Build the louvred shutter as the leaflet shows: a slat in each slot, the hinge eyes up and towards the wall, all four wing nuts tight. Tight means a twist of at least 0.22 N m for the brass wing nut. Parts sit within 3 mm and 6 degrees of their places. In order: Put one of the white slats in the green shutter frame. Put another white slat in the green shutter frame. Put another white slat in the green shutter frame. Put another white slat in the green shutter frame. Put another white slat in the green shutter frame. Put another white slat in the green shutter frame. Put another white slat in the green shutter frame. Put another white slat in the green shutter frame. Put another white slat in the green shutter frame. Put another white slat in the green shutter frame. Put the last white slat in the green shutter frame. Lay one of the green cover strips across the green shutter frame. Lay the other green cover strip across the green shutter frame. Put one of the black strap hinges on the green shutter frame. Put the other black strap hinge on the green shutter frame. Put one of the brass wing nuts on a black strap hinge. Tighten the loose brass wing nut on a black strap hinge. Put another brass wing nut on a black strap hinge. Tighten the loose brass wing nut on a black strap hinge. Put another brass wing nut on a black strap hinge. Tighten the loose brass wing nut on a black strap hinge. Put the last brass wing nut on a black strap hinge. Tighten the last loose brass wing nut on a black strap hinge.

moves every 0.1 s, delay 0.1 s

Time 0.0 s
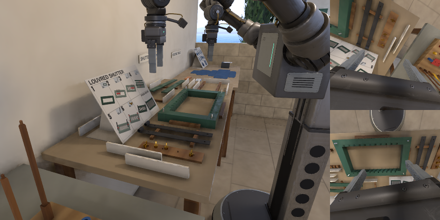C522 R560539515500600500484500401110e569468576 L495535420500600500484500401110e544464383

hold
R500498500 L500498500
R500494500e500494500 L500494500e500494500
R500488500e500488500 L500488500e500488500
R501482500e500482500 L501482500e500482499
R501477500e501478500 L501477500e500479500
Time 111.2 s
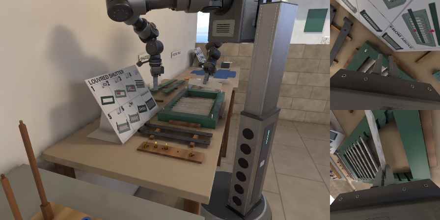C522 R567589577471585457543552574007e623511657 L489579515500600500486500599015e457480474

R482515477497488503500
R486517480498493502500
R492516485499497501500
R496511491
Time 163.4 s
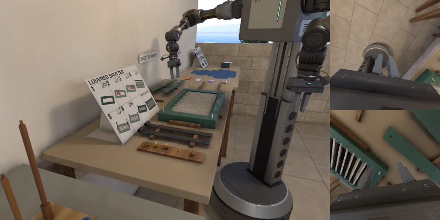C522 R519585614509597476450525583066e550482665 L634579433500600500401500514015e665480390

R462493514506482506500
R462493514506482506500
R461494515506482506500
R460493515505482506500
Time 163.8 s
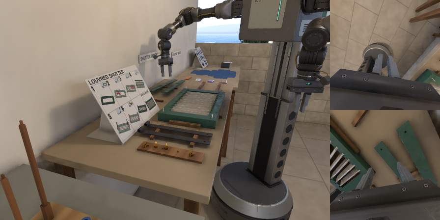C522 R504583619507599486429515569066e543480656 L634579433500600500401500514015e665480390

R461493515505483506500
R466494513504484506500
R471495512504486505500
R479496509503490504500
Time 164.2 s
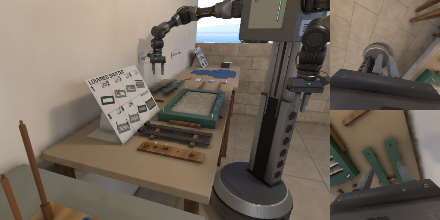C522 R488580625501600493414505550066e537478647 L634579433500600500401500514015e665480390

R486498505502493503500
R494500502
hold
R500500500
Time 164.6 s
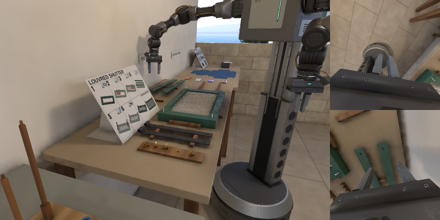C522 R482579627498600496408500540066e535478643 L634579433500600500401500514015e665480390

hold
hold
R505506510
R510512521
R517518534
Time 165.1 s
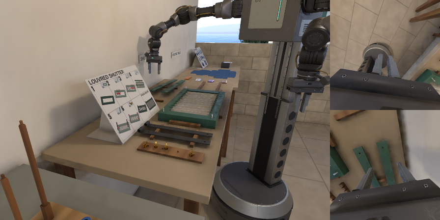C522 R483581629498600496409500540066e536478644 L634579433500600500401500514015e665480390

R521521542
R524524547
R524524546
R523524544
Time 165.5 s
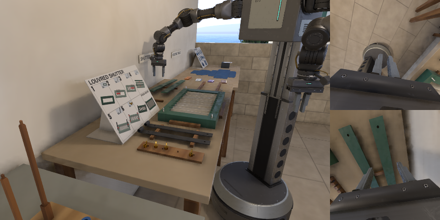C522 R491590646498600496409500540066e542482654 L634579433500600500401500514015e665480390

R521525543
R519526542
R518528541
R514530532
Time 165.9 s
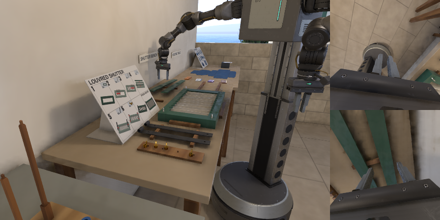C522 R499600664498600496408500540066e547488661 L634579433500600500401500514015e665480390

R509530522
R504525510
R501517503
R500509500
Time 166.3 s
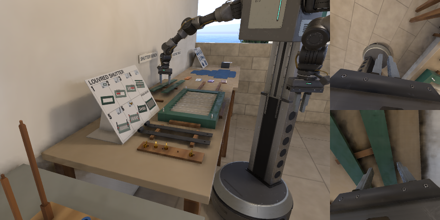C522 R502611672498600495408500540066e549497659 L634579433500600500401500514015e665480390

hold
R500500500
R500500500500500500460
R500500500500500500460
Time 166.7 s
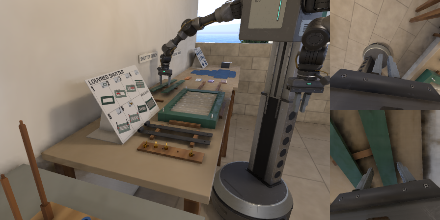C522 R502613672498600496409500540066e549499658 L634579433500600500401500514015e665480390

R500500500500500500460
R500500499500500500460
R500500500500500500490
R500500500500500500490
R500500500500500500490
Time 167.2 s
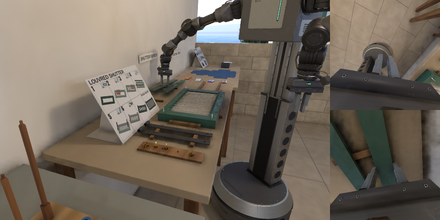C522 R502613672498600496409500540044e549499658 L634579433500600500401500514015e665480390

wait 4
R500486500
R500471498
R502463486
R505464471
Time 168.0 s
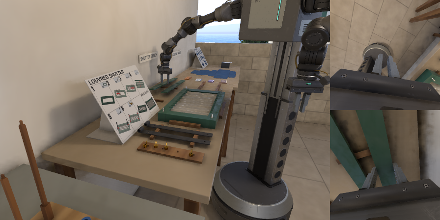C522 R502607671498600496409500540044e549494661 L634579433500600500401500514015e665480390

R506471456501499499500
R507479446
R507487441
R507490441500499500500
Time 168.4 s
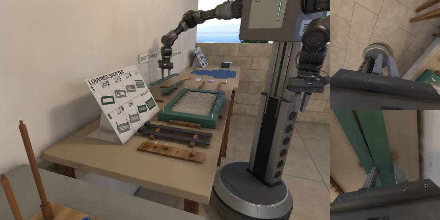C522 R504596656498600497408499540044e551484665 L634579433500600500401500514015e665480390

R508493441
R509494440500499499500
R509494440500499499500
R508493438
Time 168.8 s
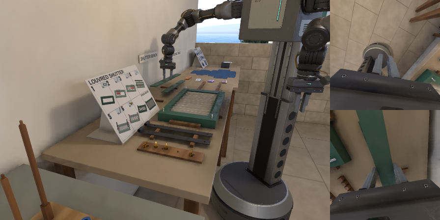C522 R508592632498600498408499539044e547483661 L634579433500600500401500514015e665480390

R507494440500499500500
R506495442501499499500
R507497442
R509498441500499500500e480503460
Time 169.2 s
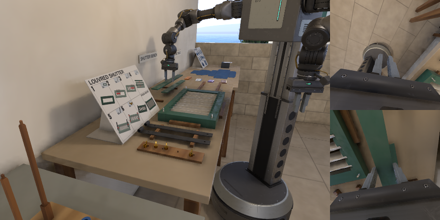C522 R511590608499600498407500538044e539484650 L634579433500600500401500514015e665480390

R510499440500498500500
R510499439
R509500440
R509502442501499500500
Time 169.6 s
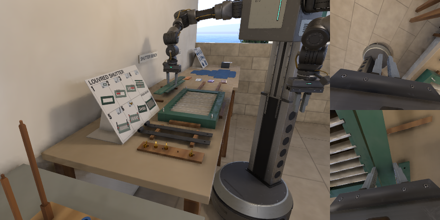C522 R515590584499600499407500536044e532486632 L634579433500600500401500514015e665480390

R509504444
R509506447500499500500
R507509457500499500500
R505512468
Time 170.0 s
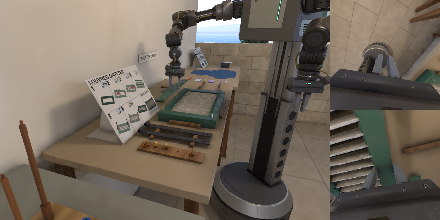C522 R518591561500600500407500536044e528490612 L634579433500600500401500514015e665480390

R503514482
R502513493
R501508499
hold
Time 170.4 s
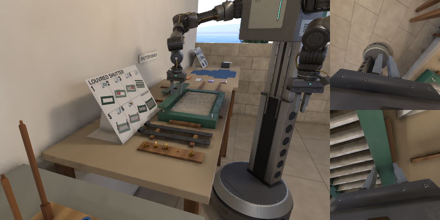C522 R520597552500600500406500535044e529494602 L634579433500600500401500514015e665480390

hold
R500500500
hold
hold
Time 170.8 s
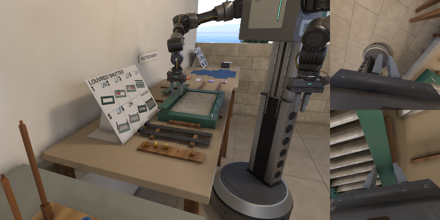C522 R520598552500600500406500535044e529495602 L634579433500600500401500514015e665480390

hold
R500500499
R501501497
R501503497
R500504498
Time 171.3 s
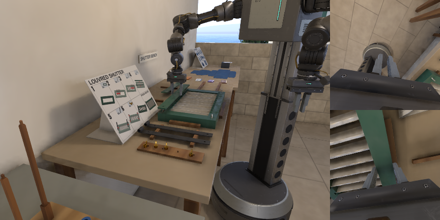C522 R520598551500600500406500535044e529495602 L634579433500600500401500514015e665480390

R500506499
R501506500
R500500501
R501500501
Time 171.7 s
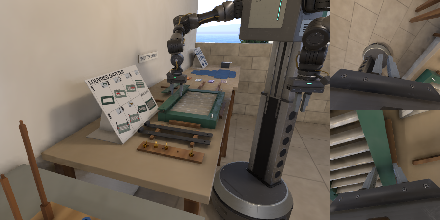C522 R520599551499600500406499535044e529496601 L634579433500600500401500514015e665480390

hold
hold
hold
hold
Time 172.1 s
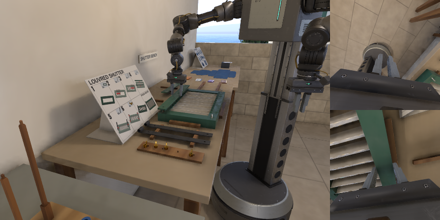C522 R520599551500600500406500535044e529496601 L634579433500600500401500514015e665480390

hold
hold
R499501499
R499501498
R500501498
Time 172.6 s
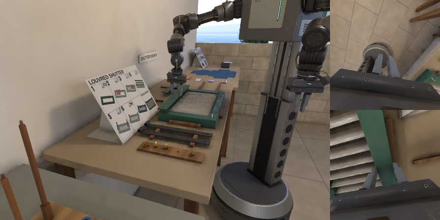C522 R520599551500600500406500535044e529496601 L634579433500600500401500514015e665480390

R501501498
R502501498
R503501499
R503501501
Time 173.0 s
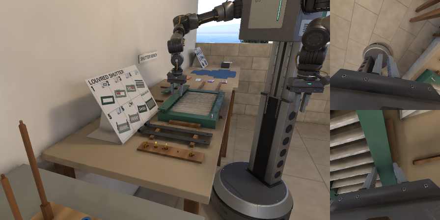C522 R520599550499600500406499535044e529496601 L634579433500600500401500514015e665480390

R502501503
R500501504
R498501504
R497501503
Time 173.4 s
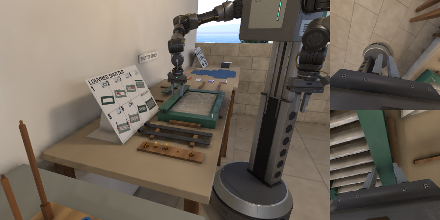C522 R521599551500600500406500535044e529496601 L634579433500600500401500514015e665480390

R497501501
R497501499
R497501497
R499501496
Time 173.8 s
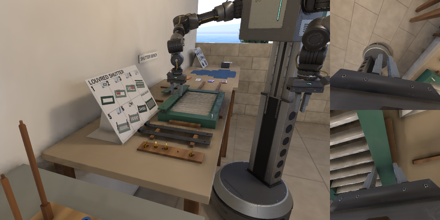C522 R520599551500600500406500535044e529496601 L634579433500600500401500514015e665480390

R501501496
R503501497
R503501498
hold
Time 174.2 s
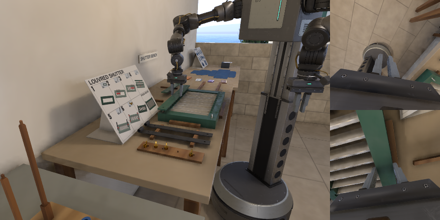C522 R520599550499600500406499535044e529496600 L634579433500600500401500514015e665480390

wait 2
R500501501
hold
R501501502
R502501502
R502501503
R501501503
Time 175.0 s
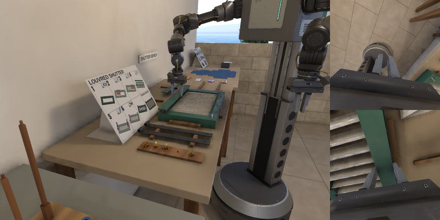C522 R521599550499600500406499535044e529496601 L634579433500600500401500514015e665480390

R500501504
R499501503
R497501502
R496501501
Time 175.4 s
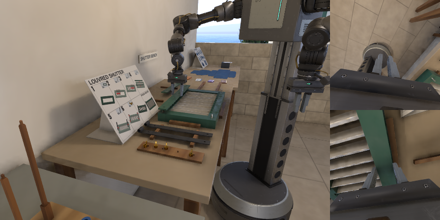C522 R521599551499600500406500535044e529496602 L634579433500600500401500514015e665480390

R496501500
R498501498
R498501497
R500501496
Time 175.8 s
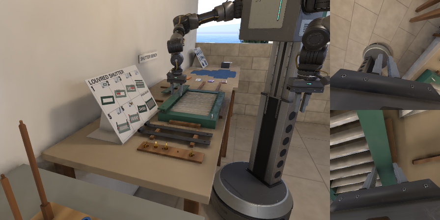C522 R520599551500600500406500535044e529496601 L634579433500600500401500514015e665480390

R502501496
R503500497
R504501500
R504501502
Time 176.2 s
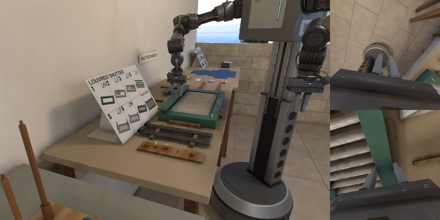C522 R520599550499600500406499535044e529496600 L634579433500600500401500514015e665480390

R503501503
R502501504
R500501505
R497501505
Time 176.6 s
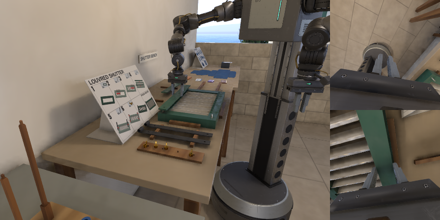C522 R521599551499600500406499535044e529496601 L634579433500600500401500514015e665480390

R495501503
R495501501
R495501499
R496501497
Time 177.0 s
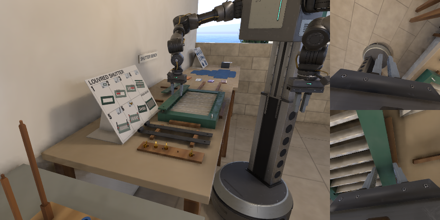C522 R520599552500600500406500535044e529496602 L634579433500600500401500514015e665480390

R498501495
R500501494
R503501495
R505501496
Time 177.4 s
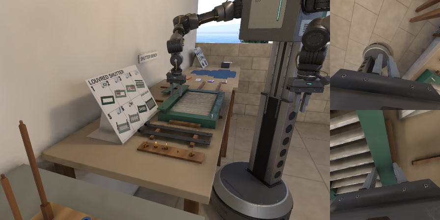C522 R519599550499600500406500535044e529496600 L634579433500600500401500514015e665480390

R506501499
R506501501
hold
hold
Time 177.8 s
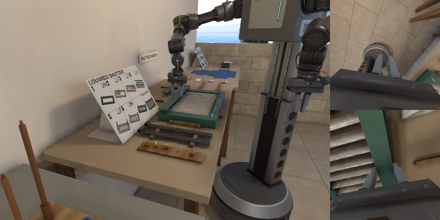C522 R521599550499600500406499535044e529496600 L634579433500600500401500514015e665480390

hold
R500497501
R501494501
R500494500
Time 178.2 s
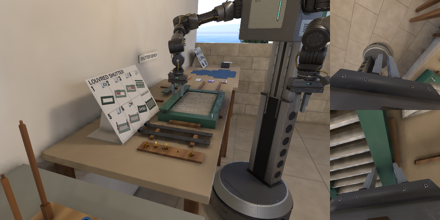C522 R522598550499600500406500535044e529496601 L634579433500600500401500514015e665480390

hold
hold
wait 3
R499499499
hold
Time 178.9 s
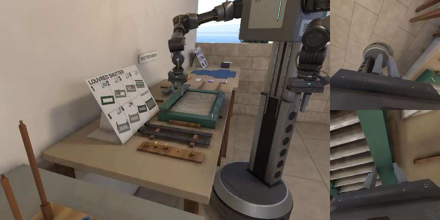C522 R522597550500600500406500535044e529495601 L634579433500600500401500514015e665480390

hold
hold
R497500502
R494501505500500499500
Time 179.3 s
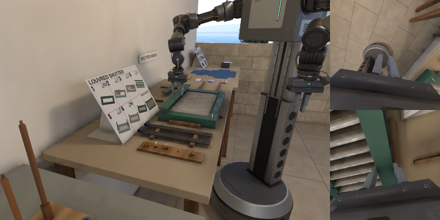C522 R521597550500600500406500535044e529495601 L634579433500600500401500514015e665480390

hold
R498500502
hold
hold
hold
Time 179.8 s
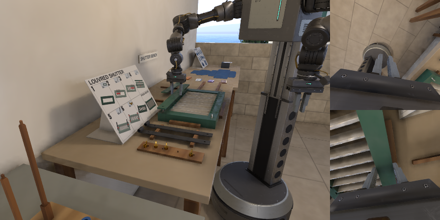C522 R520598551500600500406501535044e529495601 L634579433500600500401500514015e665480390

R500501500
R500504500
R500506500
R500506500
R501506500
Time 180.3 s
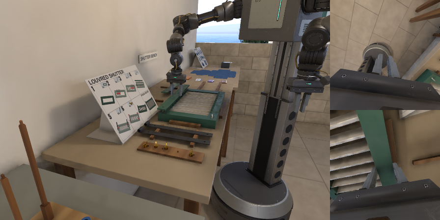C522 R520599551500600500406500535044e529496601 L634579433500600500401500514015e665480390

R500500500
hold
hold
hold
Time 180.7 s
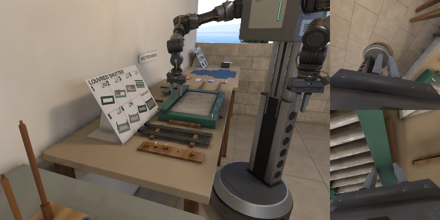C522 R520599551500600500406500535044e529496601 L634579433500600500401500514015e665480390

hold
hold
hold
hold
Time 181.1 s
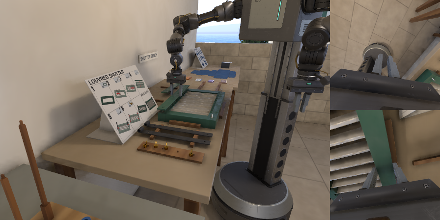C522 R520599551500600500406500535044e529496601 L634579433500600500401500514015e665480390

R501501500
R502501499
hold
R503501500
R503501501
R502501503
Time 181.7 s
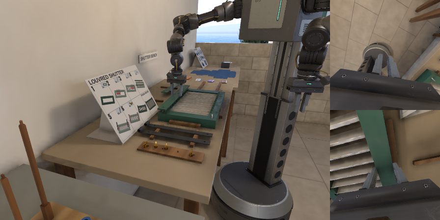C522 R520599550500600500406500535044e529496601 L634579433500600500401500514015e665480390

R500501503
R499501503
R497501502
R496501501
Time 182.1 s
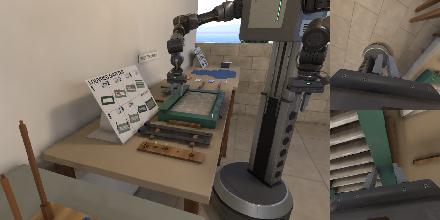C522 R520599551500600500406500535044e529496601 L634579433500600500401500514015e665480390

R497501499
R498501497
R500501496
R501501497
